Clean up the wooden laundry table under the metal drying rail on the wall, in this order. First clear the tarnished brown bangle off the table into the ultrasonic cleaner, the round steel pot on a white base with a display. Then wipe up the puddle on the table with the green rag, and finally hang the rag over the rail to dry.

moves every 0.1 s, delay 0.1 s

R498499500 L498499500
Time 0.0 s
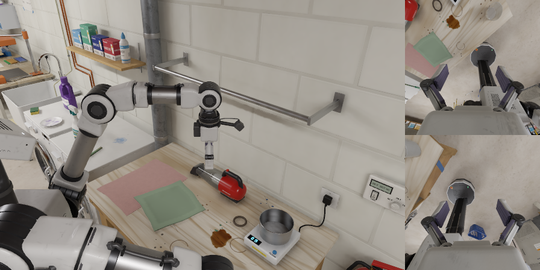C529 R503660326500600500500500400096e427583326 L503630450500600500500500400096e424581450

R499501500 L498501500
R499506500e504509500 L499506500e504509500
R499513500e503517500 L499514500e505517500
R499520500e503523500 L499521500e504523500
R499525500e504525500 L499525500e503524500
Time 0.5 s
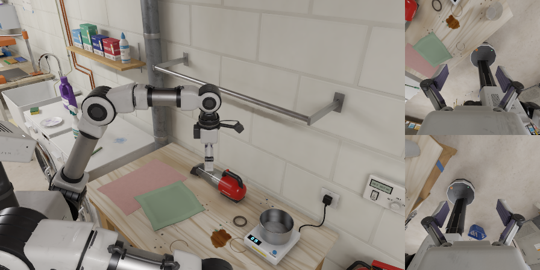C529 R504665326500600500500500400096e428587326 L504635450500600500500500400096e424586450

R498527500e505525500 L498527500e503524500
R498524500e504524500 L498524500e503524500
R498521500e503524500 L498521500e504524500
R498521500e503524500 L498520500e504525500
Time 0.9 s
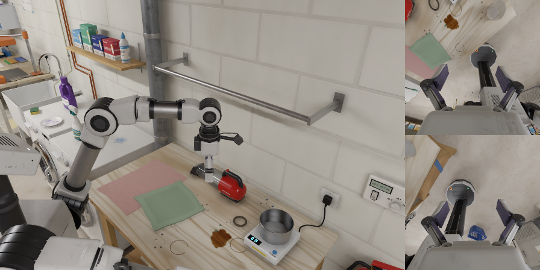C529 R504675326500600500500500400096e428597326 L504645450500600500500500400096e424595450

R499520500e503524500 L498520500e504524500
R499520500e503524500 L499520500e504524500
R499521500e503524500 L499521500e504524500
R498521500e503524500 L499522500e504524500
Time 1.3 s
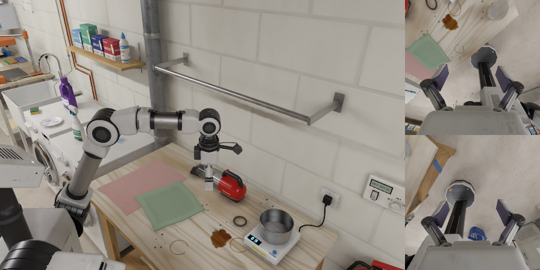C529 R503684326500600500500500400096e428606326 L504653450500600500500500400096e424604450

R498520500e503524500 L498520500e504524500
R499520500e503524500 L498520500e504524500
R499519500e503524500 L498518500e504524500
R499514500e502522500 L499514500e504523500
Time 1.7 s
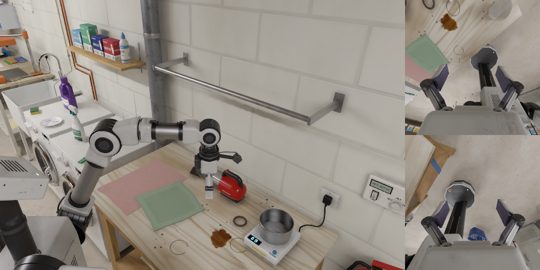C529 R503692326500600500500500400096e428615326 L503662450500600500500500400096e424612450

R499507500e502514500 L499507500e504515500
hold
hold
hold
